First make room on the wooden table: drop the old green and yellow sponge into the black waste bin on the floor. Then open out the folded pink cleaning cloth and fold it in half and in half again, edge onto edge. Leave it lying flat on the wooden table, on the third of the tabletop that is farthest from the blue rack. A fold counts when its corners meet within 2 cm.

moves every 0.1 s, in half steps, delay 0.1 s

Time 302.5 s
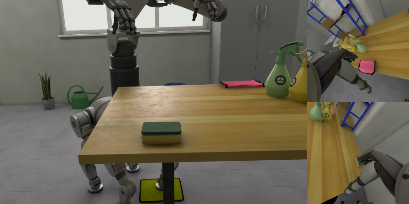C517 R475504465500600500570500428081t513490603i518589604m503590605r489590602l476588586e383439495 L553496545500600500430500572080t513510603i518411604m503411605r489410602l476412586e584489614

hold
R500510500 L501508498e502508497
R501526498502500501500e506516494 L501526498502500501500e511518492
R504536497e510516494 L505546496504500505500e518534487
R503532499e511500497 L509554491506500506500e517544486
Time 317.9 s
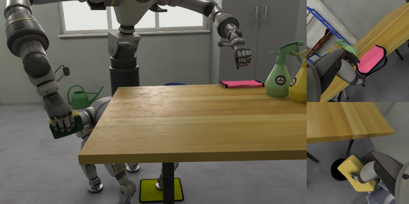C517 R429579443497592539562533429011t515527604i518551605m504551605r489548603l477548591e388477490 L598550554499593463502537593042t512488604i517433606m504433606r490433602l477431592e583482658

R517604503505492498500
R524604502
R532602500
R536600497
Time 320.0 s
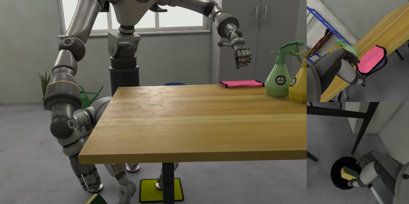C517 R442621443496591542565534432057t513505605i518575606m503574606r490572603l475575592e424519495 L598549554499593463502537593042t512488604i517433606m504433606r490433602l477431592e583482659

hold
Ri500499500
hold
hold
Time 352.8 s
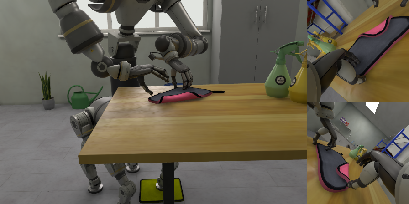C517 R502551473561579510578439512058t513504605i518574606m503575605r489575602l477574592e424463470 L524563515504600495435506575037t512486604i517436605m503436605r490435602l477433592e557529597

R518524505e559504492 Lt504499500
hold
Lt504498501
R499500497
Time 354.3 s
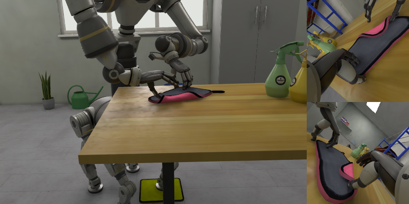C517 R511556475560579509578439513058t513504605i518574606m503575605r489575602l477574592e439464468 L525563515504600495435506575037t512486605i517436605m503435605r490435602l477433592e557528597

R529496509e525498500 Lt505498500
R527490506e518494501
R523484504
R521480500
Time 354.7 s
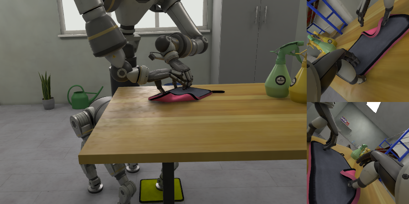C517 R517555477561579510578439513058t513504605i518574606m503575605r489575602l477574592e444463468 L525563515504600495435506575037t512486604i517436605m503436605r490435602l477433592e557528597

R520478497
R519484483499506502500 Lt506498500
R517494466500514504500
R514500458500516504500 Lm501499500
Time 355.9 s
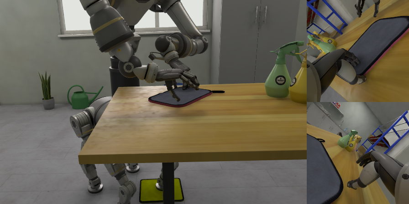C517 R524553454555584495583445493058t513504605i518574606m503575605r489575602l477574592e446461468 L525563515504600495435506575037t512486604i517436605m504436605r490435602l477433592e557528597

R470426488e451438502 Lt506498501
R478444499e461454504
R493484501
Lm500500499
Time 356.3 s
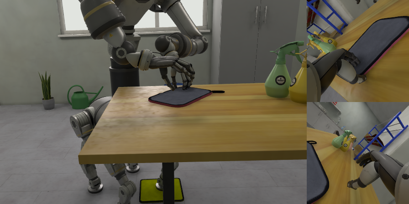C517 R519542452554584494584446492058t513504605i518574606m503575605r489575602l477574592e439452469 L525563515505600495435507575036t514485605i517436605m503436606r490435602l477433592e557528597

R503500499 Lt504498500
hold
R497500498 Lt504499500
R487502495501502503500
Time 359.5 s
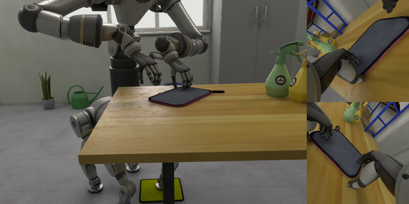C517 R495549487505600497585494447058t513504605i518574606m503575605r489575602l477574592e395491490 L524563515504600495435507575036t513485605i518436605m504436605r490435602l477433592e557528597

hold
hold
hold
R504518497t500503500i500497500m500497500r500496500l500498500
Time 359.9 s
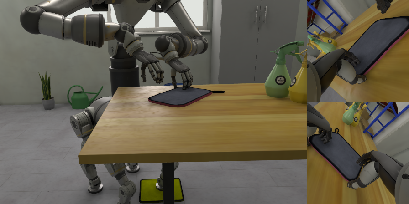C517 R496548487506600496584493447058t513504605i518574606m503575605r489575602l477574592e396493489 L524563515504600495435507575036t513485604i517436605m504436605r490435602l477433592e557528597

R506534494t500507500i500494500m500493500r500495500l500496500
R507540492t500505500i500491500r500495500l500497500
R507538492t500504500i500496500m500495500r500495500l499500499
R507536495t500504500i500496500m500495500r500495500l499502498
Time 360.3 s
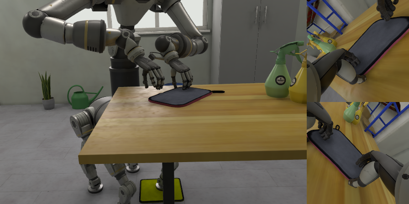C517 R497555486506600496584493447046t513510605i518567606m503568605r489570602l478568593e397496490 L524563515504600495435507575036t513485604i517436605m504436605r490435602l477433592e557528597

R506532494t500504500r500496500
R505528496t500501500i500499500m500499500r500497500l499507498
R502524497t500507499i500495499m500498499l500503499
R501520498t500501500i500499500m500499500l500498500
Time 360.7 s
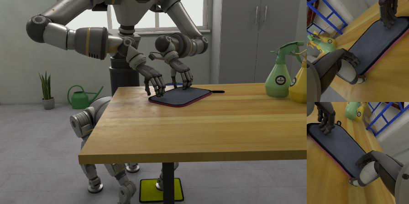C517 R498561485506600496584493447039t513513605i518565606m503565605r489565602l477573592e399500492 L524563515504600495435507575036t513485604i517436605m504436605r490435602l477433592e557528597

R502514501t500503500i500498500m500498500r500498500l500492500 Lt500499500i500501500m500501500r500502500l500501500
R503508499t500509499i500495500m500496500r500494500l500491500 L503510499t500497500r500504500l500504500
R504508497498500499500t502518496i500490498m500494499r500493500l500490500 L504510497498500499500t501488498i500505499m500503499r500505500l500506500
R506508494t502523494i499488497m500493498r500494500l500492500 L506510497497500496500t502480496i500509499m500505499r500504500
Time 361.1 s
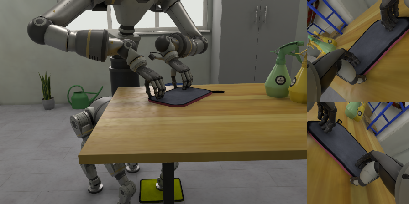C517 R499563485507600496584492447025t513522603i518558605m503560605r489559602l477563592e399502493 L524563515504600495435507575035t512485604i517438605m504437605r490439602l477437592e557528597

R506508494499500497500t502518494i499490497m500493498r500495500l500493500 L507510495497500496500t502476494i500510498m500505499
R505506496499500497500t501510497i500492498m500494499r500495500l500494500 L507508495497500496500t502481495i500509499m500505500r500503500l500503500
R502504497497500496500i500494499m500495500r500496500 L504504497497500496500t501489497i500508499m500505500r500505500l500505500
R502504497t500506499i500494499r500496500l500497500 L504504497497500496500i500507499m500505500r500505500l500505500
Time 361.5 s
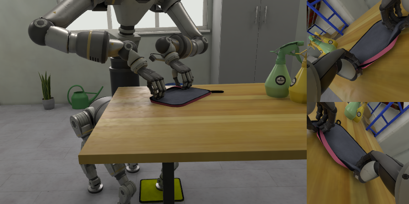C517 R500563484509599494584489447004t515536600i517551603m503553603r489553602l477555592e400503493 L526564514507599492435510575004t515463599i517447604m504444604r490443602l477442592e557529597

R504504497497502496500t500507498i500493499m500496500r500497500l500497500 L504504497497500496500t500494498i500508498m500505499r500505500l500505500
R504504497496502495500t500508497i500492498m500496499r500496500l500497500 L505504496496500495500t500493498i500508498m500505499r500504500l500504500
R504504497496500495500t500509497i500491498m500495499l500497500 L505506496495500497500r500504500l500504500
R505504496r500497500l500497500 L505506496497500498500t500492497i499508498m500504500
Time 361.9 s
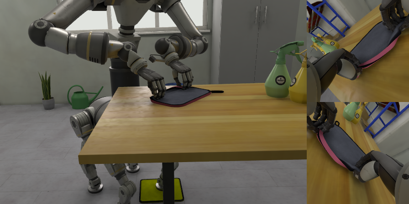C517 R501563484512599492583485447003t515536601i518550604m503551604r489550602l477551592e399504494 L526564513509599490435514575002t515462600i518449604m504448604r490448602l477447592e557529597

R505506496t500510496i500491497m501495499 L506506497i499509497r500502500l500502500
Rt500511496i499490497m501495499r500498500l500498500 Lt500491496m500504499r500502500l500502500
R501506498r500498500l500498500 Lt500490496i500510497m500504499r500502500l500502500
R501506498t500512495m500495498
Ri500489496m500494498r500498500l500498500 Lm500504499
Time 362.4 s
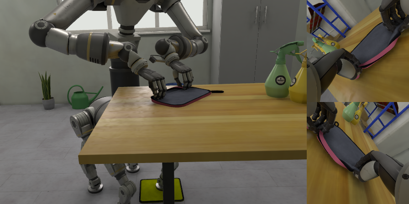C517 R502563483513599491583484447002t515535601i517550605m503550605r489545602l476547592e400504494 L527563512510599488435516575000t515462601i517449605m504450604r490452602l477451592e557528597

R501506498 Li500510497m500505499r500501500l500501500
Lt500489496i500511497
Rt500513495 Lr500502500l500501500
L503508499t500488495i499511496m500505498l500502500
Ri499488496 Li499512496m500506498r500502500
Rm501494498r500499500l501499500 Lt500487494
Rt500514494
Rm500493498 Lr500501500l500501500
Rr500499500
Ri499487495
Rr500499500l500499500
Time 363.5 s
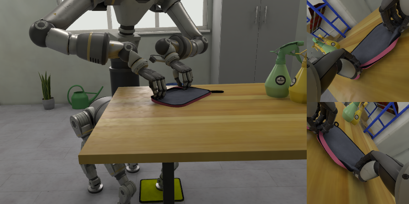C517 R502563483513599491583484447001t514535602i517549605m503549605r489543602l477545592e400505494 L527563512510599488435516575000t514463602i517450605m503451605r490455603l477454592e558528597

hold
Rt501515494
hold
Lm501506498
R500500496503500502500m501493497 L505502498503500502500
R509480489510500510500 L511480492510500510500
R518460480516502520500r500499500 L520460484517500519500t501486494i500512495r500501500
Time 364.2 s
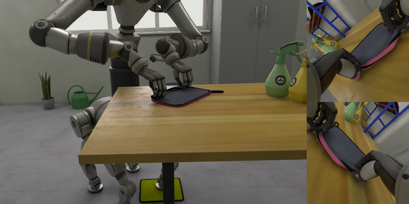C517 R503562483510599495584489447002t514536602i516550605m503549605r489543602l477544592e401503492 L528562511507599491435511575000t514462602i517450605m504453605r490455603l477454592e558528596

R528452474520500522500 L529452477520500522500l500501500e521470470
R533462473520500522500t501515493 L533460473520500522500i499512496m500504498e520468468
R540478465520500522500 L540478465520500522500e515472469
R544494463520500522500 L542496462520502522500t501486493r500501500e509476471
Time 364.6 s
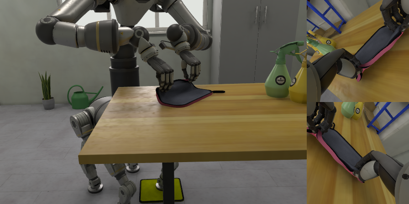C517 R508554478495600507584508446002t514535602i516550605m503549605r489542602l477544592e409502487 L533554507492600504434492575000t514462602i517450605m504454604r490456603l477455592e561523591

R539510467520500522500 L539510467520500522500t501485493i500513495m500504498l499501500
R530524475518500521500i500486495 L530522475518500521500
R520534484516500520500t501516493 L520534484514500519500l500501500
R513534489512500516500l500499500 L513534489512500516500
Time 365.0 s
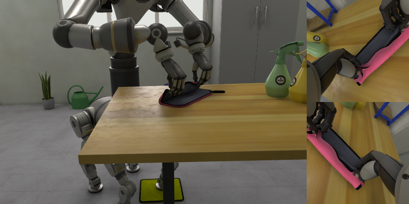C517 R515557471478595522580531449002t514535603i516549605m503549605r489542602l477544592e428506483 L541558501475595519438469572000t515462602i518451606m504454604r490457603l477456592e562519585

R507520495507500508500m501492497 L506520494507500508500m500504498
L501506498
Rr500499500
Rt501517492i500486495
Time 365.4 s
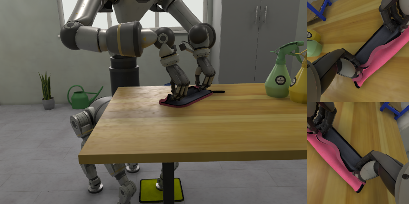C517 R516560471474593525579535450002t514534603i517549606m503548606r489542602l477543592e431507482 L541560500471593522439465571000t515462602i518451606m504454604r490457603l477456592e561519584

hold
hold
Rt501518492l500499500 L500502500
L500504500
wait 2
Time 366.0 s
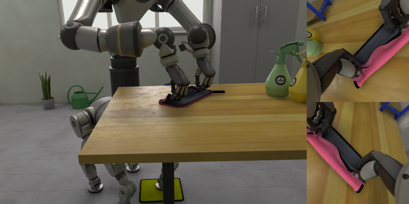C517 R516560471474593525579535450002t515534603i517549606m503548606r489541602l477543592e431507483 L541560500471593522439465571000t515462602i518451606m504454604r490457603l477456592e561519584

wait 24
R505496496 L503498499
R508492493 L504494497
R509494491 L505494496
R510498490 L505496496
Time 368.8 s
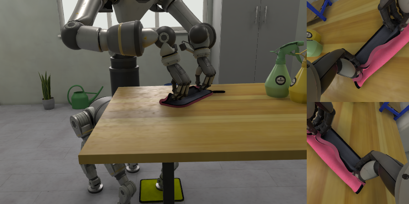C517 R518559470474593525579535450002t515534603i517549606m503548606r489541602l477542592e432507482 L542560499471593522439465571000t515462602i518451606m503454604r490457603l477456592e561519584

R511502488 L506500494
R512504491 L507502495
R507502495 L504502497
hold
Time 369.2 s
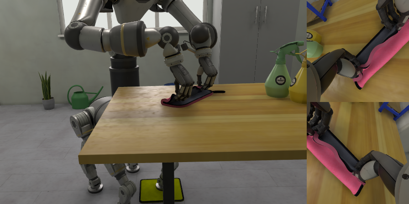C517 R520559468474593525579535450002t515534603i517549606m503548606r489541602l477542592e435507482 L543560498471593522439465571000t515462602i518451606m503454604r490457603l477456592e561518583

hold
hold
hold
R501502498494500494500 L501500498497500494500
R504502497489500487500t500513495i500489496m500494498r500502500l500502500 L502502497491500488500t500490496i499510496m500502499r500499500l500498500
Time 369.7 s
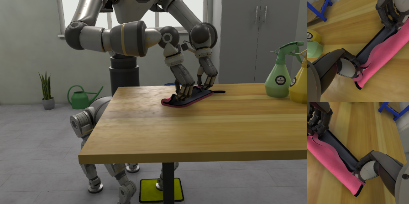C517 R520559468475594525579535450002t515534603i517549606m503548606r489541602l477542592e435507482 L543560498472594521439465571000t515462602i518451606m503454604r490457603l477456592e561518583

R504500497488500484500t499502499i501497498m500499499r500507500l500504500 L505502496487500486500t499501500i500503498m500498500r500495500l500495500
R506500497487500486500t498496501i501500499m500501499l500507500 L507502495487500486500t498508502i500501500m500497501r500493500
R507502495487500486500t498492501i500504499m501505499r500509500l500508500 L506500494487500486500t498513502i500497500m500493501r500493499l500494500
R507500495487500486500t497494502i500501500m501502500r500504500 L504500493487500486500t498510502i500499500m500496501r500496500
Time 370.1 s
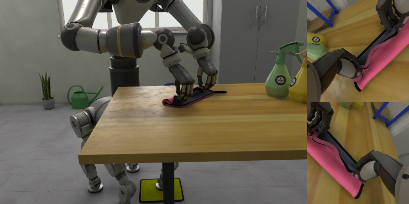C517 R521560467485598515583521448006t514531604i518550605m503549605r489548602l477548592e431508483 L544560497482597513436478574002t514467603i518451605m503452605r490452602l477451592e562519585

R506500497487500486500t498492501i500504500m500504500r500505500l500506500e483498502 L504500493487500486500t499511501i500496500m500495500r500495500l500494500
R506500497488500484500t499497500i500502500m500502500 L505500496488500484500t500502500i500499500m500499500r500498500l500497500
R506500494488500484500t500496499i500505500m500505500r500506500l500506500 L506500497488500484500t500503500i500496500m500496500r500495500l500494500
R507500495489500487500t501496499i500506500m500506500r500506500l500507500 L507500492489500487500t500504500i500494500m500494500r500494500l500493500e506500506
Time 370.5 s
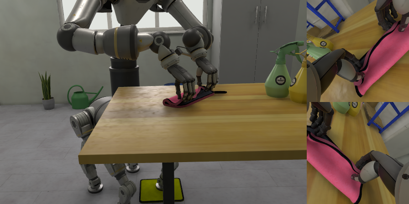C517 R523560465498600505584505446018t512524605i518554605m504554605r489554602l477556592e426508484 L546560495494600502435495575017t512476604i518447605m503446605r490446602l477445592e562521587

R517498486493500492500t501496500l500505500 L515500485493500492500t500504500m500495500e506494497
R524494477m500502500 L526498478e506488490
R518474464 L532494472
R499454456 L530486471r500499500
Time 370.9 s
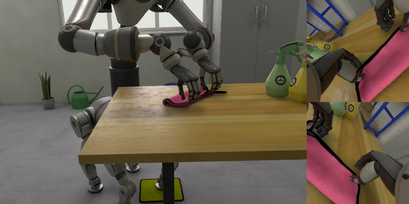C517 R527557460501600502584500446026t513520604i518559605m504559605r489559602l477560592e429508484 L551559491498600499434499575025t512480604i518442605m503442605r490441602l477439592e563518585

R464448455500504500500 L511462472500504500500
R429456456499508502500 L491444470500512500500t500501500i500499500m500499500r500499500
R407468462499510502500 L478456474503522499500
R400480465499512502500 L471480477504532500500i500499500m500499500r500499500l499499500
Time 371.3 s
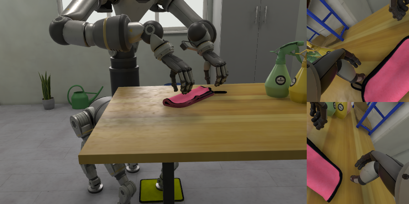C517 R514547451501600502582500442026t513520605i518559605m504559605r489559602l477560592e418500482 L551551485498600500441499581027t512480604i518441605m503441605r489440602l477439592e563514579

R399484467500514500500 L467494482504536500500i500499500m500499500
R397484468500512500500 L465496481504536500500t500501500i500499500m500499500r500499500l500498500
R397482468497512501500 L463498480504536500500l500499500e502484480
R398484469497512501500 L463500480503536499500t500502500i500499500m500499500r500499500l500499500e500482479
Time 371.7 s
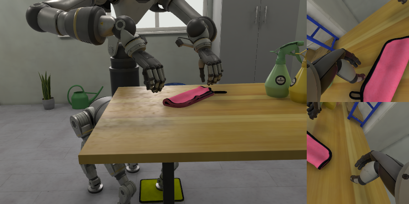C517 R492544443501600500576500435026t513520605i518559605m504559605r489559602l477560592e400487484 L543549480499600504465496594028t512481604i518440605m503440605r489439602l477437592e563511575

R398486469500514500500 L465500481503536499500
R405484470500512500500 L462498481504536500500i500499500m500499500r500499500l500499500
R440490480 L462498481504536500500m500499500
L465500481504536500500t501501500i500499500m500499500r500499500l500499500
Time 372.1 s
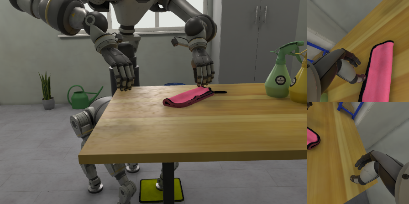C517 R473541438501600500570499429026t513520605i518559605m504559605r489559602l477560592e390472488 L535549476501600507492493599031t512482604i518439605m503439605r489438602l477437592e562508570

R498502499501502503500 L466500479504536500500m500499500l500499500
R500500500 L463498480504536500500t500502500i500499500m500499500r500499500l500499500
R500498500500500500500 L462496481504536500500i500499500m500499500r500499500l500499500
L462500481504536500500i500499500m500499500r500499500l500499500
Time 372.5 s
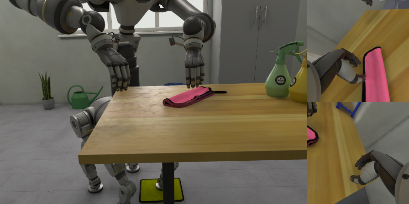C517 R473541437500600500570500428026t513520605i518559605m504559605r489559602l477560592e390472488 L528549473503599510516490598033t513484604i518438605m503438605r489437602l477436592e559505565

L463500480503536499500i500499500m500499500r500499500l500499500e483472465
L463498480503536499500t500501500i500498500m500499500r500499500l500499500e484462463
L465498481504536500500i500499500m500499500r500499500l500499500e477462462
L462498481504536500500t500501500i500499500m500499500r500499500l500499500e469466462
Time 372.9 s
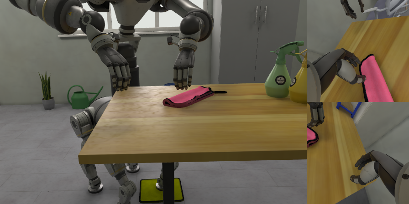C517 R473541437500600500570500429026t513520605i518559605m504559605r489559602l477560592e390471488 L519549468507599512545486588036t512485604i518436605m503436605r489436602l477434592e553497556

L462500481504536500500t500501500m500499500r500499500l500499500e461472462
L467500482504534500500e456476464
L479500488503522499500
hold
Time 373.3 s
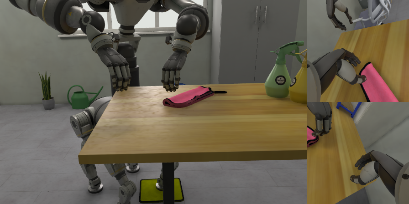C517 R473541437500600500570500429026t513520605i518559605m504559605r489559602l477560592e390472488 L513549464510599513563484576037t512486604i518436605m503435605r489435602l477434592e546493550

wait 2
R500500500
hold
L502498501
hold
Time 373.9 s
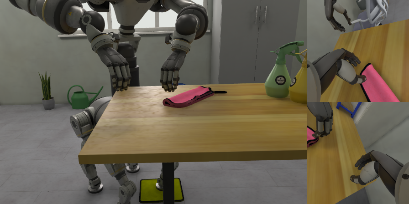C517 R473541438500600500570500429026t513520605i518559605m504559605r489559602l477560592e390472488 L513549464510599512564484575037t512486604i518436605m503435605r489435602l477434592e545492549

hold
hold
L501530498e493500496
L501558498e481510496
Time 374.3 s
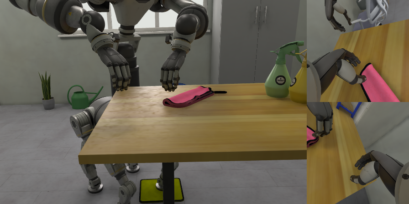C517 R473541438500600500570500429026t513520605i518559605m504559605r489559602l477560592e390472488 L513551464510599513564484575037t512486604i518436605m503435605r489435602l477434592e545492549

L501558498e476518498
L500544500e478516499
L500534500
L500528500t500498500i500502500m500502500r500502500l500501500
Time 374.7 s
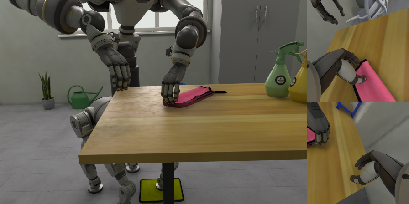C517 R473541438500600500570500429026t513520605i518559605m504559605r489559602l477560592e390471488 L513560464510599513564484575037t512486604i518436605m503435605r489435602l477434592e541495548

L500518500501498498500t501494500i500503500r500505500l500505500
L503508504505498496500t501485497i499507499m500504499r500506500l500506500
L506508506506500494500t502478495i499511498m500506499r500506500l500506500
L507508504506500494500t502480494i500512498m500507499r500504500l500505500
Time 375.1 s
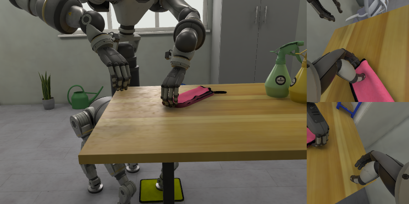C517 R473541438500600500570500429026t513520605i518559605m504559605r489559602l477560592e390472488 L513563464512598514564482575018t513473602i517443604m503440604r489441602l477439592e538496548

L505506503507500495500t501486495i500509498m500506499r500504500l500505500
L505504503508500493500t501491497i500507499m500505500r500505500l500505500
L503504504506500494500t500491497i500507498l500504500
L504504505506500494500i500508498m500504499r500504500l500503500
